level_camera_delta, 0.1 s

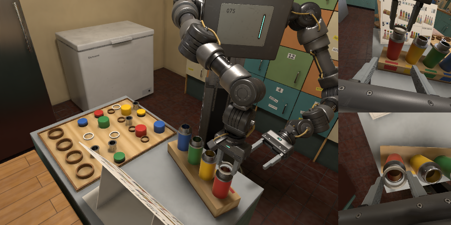R 217 590 537, 0 100 0, -68 0 74, 51. L 352 619 606, -82 37 -43, -46 0 89, 74. Base. Camera 1550, 2 57 82, 100 -3 0

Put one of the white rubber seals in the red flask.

R499503500500504500490 L500500500 B500500500
